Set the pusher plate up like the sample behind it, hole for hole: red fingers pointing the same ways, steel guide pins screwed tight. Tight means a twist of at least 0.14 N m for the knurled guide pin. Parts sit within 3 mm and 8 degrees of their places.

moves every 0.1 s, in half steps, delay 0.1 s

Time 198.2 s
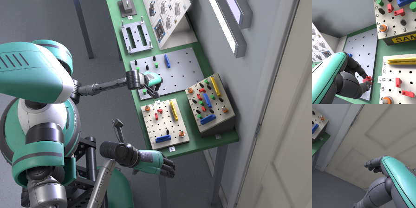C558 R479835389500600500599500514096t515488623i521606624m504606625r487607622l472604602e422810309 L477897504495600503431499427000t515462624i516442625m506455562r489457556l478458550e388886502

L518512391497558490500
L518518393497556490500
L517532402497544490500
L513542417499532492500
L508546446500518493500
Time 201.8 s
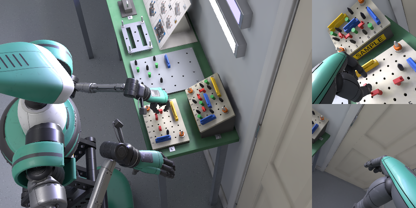C558 R479835389500600500599500514096t515488623i521606624m504606625r487607622l472604602e422810309 L484904492502600501404503473007t515469624i515437625m507457572r490460564l478461557e384885509

L513498641m500500502l501500502
L514498639
L513500638500500500500
L512500640500502500500
L512498640
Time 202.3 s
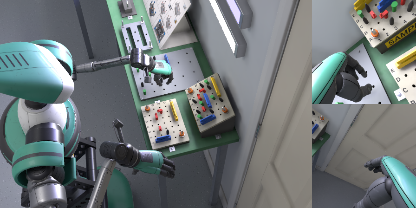C558 R479835389500600500599500514096t515488623i521606624m504606625r487607622l472604602e422810309 L488903527500600500403500474007t515469624i515437625m507457574r490460566l479460559e382879524

L512498640502500497500
L511502634502500494500
L509506623
L508514589501500496500
L506520552502500497500
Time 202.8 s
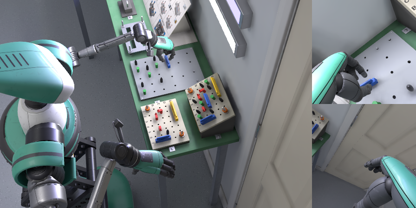C558 R479835389500600500599500514096t515488623i521606624m504606625r487607622l472604602e422810309 L490904561502600500403502475007t515469624i515437625m507457574r490460566l479460559e385871534

L503516520
L499506504
L498500499
hold
L500502500
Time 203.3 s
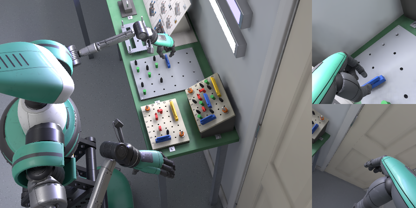C558 R479835389500600500599500514096t515488623i521606624m504606625r487607622l472604602e422810309 L491906565503600501403503475007t515469624i515437625m507457574r490460566l479460559e386870535

L500512500
L501524498
L501530498
L500532497t500499500i500502500
L498526499t499497500i500505500
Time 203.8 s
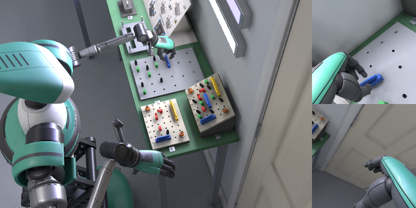C558 R479835389500600500599500514096t515488623i521606624m504606625r487607622l472604602e422810309 L491911565503600501403503475007t515469624i515437625m507457574r490460566l479460559e386871534

L498520499
Lt500497500i501505500
L500502500t500497500i500505500
Lt500499501i500501500
Lt501498499i501504498
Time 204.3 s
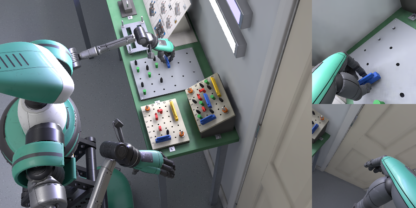C558 R479835389500600500599500514096t515488623i521606624m504606625r487607622l472604602e422810309 L491915565503600501403504475002t515466624i516442626m507457574r490460566l479460559e386872533

Lt501493498i501508497m500500497r500500497l500500498
Lt501489496i502511496
L500498500m500500497l501500497
L500486500m500500497r500500497
L502468501m500500497l501499498
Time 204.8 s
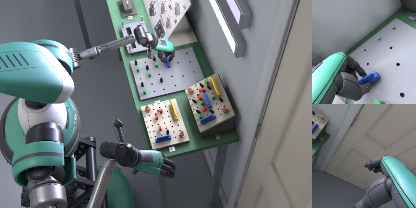C558 R479835389500600500599500514096t515488623i521606624m504606625r487607622l472604602e422810309 L491915565503600501403503475001t515465624i516443625m507456571r490460563l479460557e386872533

L500446500m500500497r500500497l500500498
L499432494m500500497r500500497l500500498
L497436468501500496500
L496450436502500491500m500500497r500499497l500499498
L494474400502500491500
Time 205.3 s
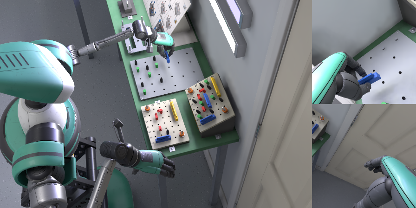C558 R479835389500600500599500514096t515488623i521606624m504606625r487607622l472604602e422810309 L491901561505600502403506475001t515465624i516443625m507456567r490460559l479460554e385870535

L491488377502500491500m500500497l500499498
L492496366502502491500
L493498364502502494500m500499498r500499499l500499499
L493500364500500497500
L493500364
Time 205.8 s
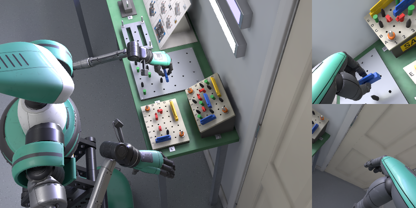C558 R479835389500600500599500514096t515488623i521606624m504606625r487607622l472604602e422810309 L489898529513599504404513476001t515465624i516443625m507456563r490459557l478459551e378877526

L493500364498500503500r500499499
L495502365498500506500
L496506366498500509500
L495514371497500510500
L496532394497502510500
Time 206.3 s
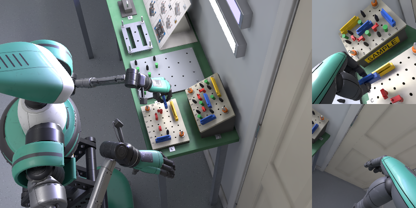C558 R479835389500600500599500514096t515488623i521606624m504606625r487607622l472604602e422810309 L488899495509600503404509475001t515465624i516443625m507455563r490458556l478458551e383884512

L497546422497502510500
L499546459
L498538486
L498524499
hold
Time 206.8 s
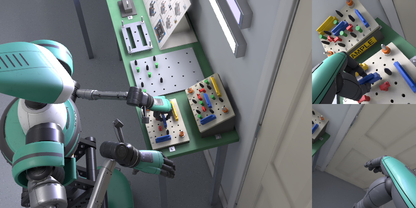C558 R479835389500600500599500514096t515488623i521606624m504606625r487607622l472604602e422810309 L487909481503600502403503475001t515465624i516443625m507455563r490458556l478458551e385886503

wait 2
L500500500500498500500t502490497r500499499
L502502501500492500500
L503506500500492500500
L501508498
L500510500502498501500
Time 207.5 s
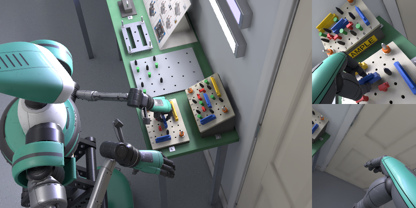C558 R479835389500600500599500514096t515488623i521606624m504606625r487607622l472604602e422810309 L487911481503600501404504472001t515465624i516443625m507455563r490457556l478458551e385887502

L499512502
L500512500
hold
hold
Li501509497
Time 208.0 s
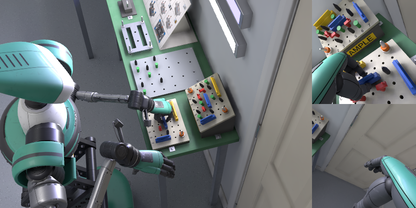C558 R479835389500600500599500514096t515488623i521606624m504606625r487607622l472604602e422810309 L487913481503600502404503471001t515465624i516443625m507455563r490457556l478458551e384887502

L500500500500502500500t501495499i501504499
Lt500501500i501500500
L500500500500502500500i500499500
Lt500502500i499498500
Lt500502500i499498500
L497496500t500502500i500498500
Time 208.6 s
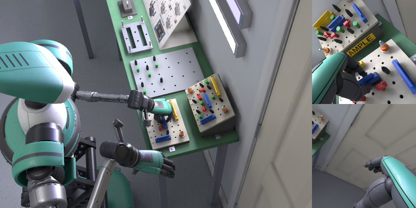C558 R479835389500600500599500514096t515488623i521606624m504606625r487607622l472604602e422810309 L487913481503600502404503472004t515467624i516441625m507455563r490457556l478458551e384887502

L497480500i500497500m500500502r500501501l500501501
L499466502m500500504r500501502l500500503
L498454506500502500500i499498500m500500504r500502506l501502505
L492452517498504503500t500501500i499498500m499500504r500501504l500501503
L482464544497518508500m499501507r500502504l501502504
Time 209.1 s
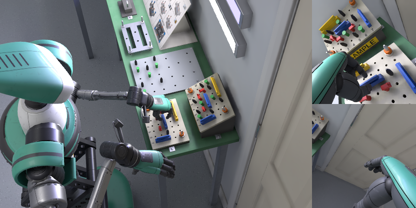C558 R479835389500600500599500514096t515488623i521606624m504606625r487607622l472604602e422810309 L486906482503600502404503473007t515469624i516438625m507455567r490459559l478460555e386887502

L469482570496532512500r500501505
L460494588494548511500m500501504l501501503
L456498594493556510500m500500502
L453500598494562505500l500500502
L452500599493562500500r500500501l500500501
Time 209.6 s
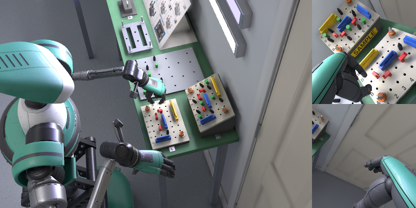C558 R479835389500600500599500514096t515488623i521606624m504606625r487607622l472604602e422810309 L477903501494600499401494508008t515470624i515436625m506457573r490460565l479461559e379881518

L452498599494562495500e449450567
L453498598495560494500e457456550
L454504593497556490500e465464533
L456512587500548487500e469474521
L467522563500530490500
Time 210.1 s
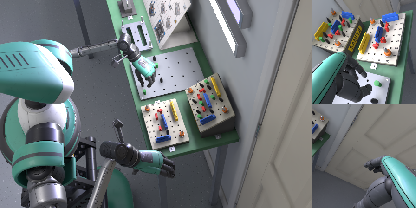C558 R479835389500600500599500514096t515488623i521606624m504606625r487607622l472604602e422810309 L466903525499600498418501557008t515470624i515436625m506457574r490460566l479461560e367870534

L481526535502514494500
L492516514
hold
L500500500
hold
L500502500
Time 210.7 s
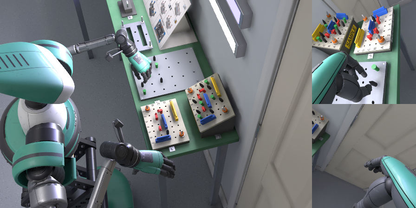C558 R479835389500600500599500514096t515488623i521606624m504606625r487607622l472604602e422810309 L462907532503600498424503565008t515470624i515436625m506457574r490460566l479461560e363868534

L500512500
L500524497
L500532497
L500534500t500498500i500503500
L500528500t500496500i500505500
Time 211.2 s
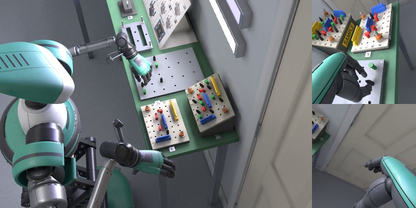C558 R479835389500600500599500514096t515488623i521606624m504606625r487607622l472604602e422810309 L462912532503600498424503565008t515470624i515436625m506457574r490460566l479461560e363869533

L500520500i500505500
Lt500497500i501506500
L500502500t500497500i501506500
Lt500501500i500502499
Lt501496499i501505498m500500499r500499499l500500499
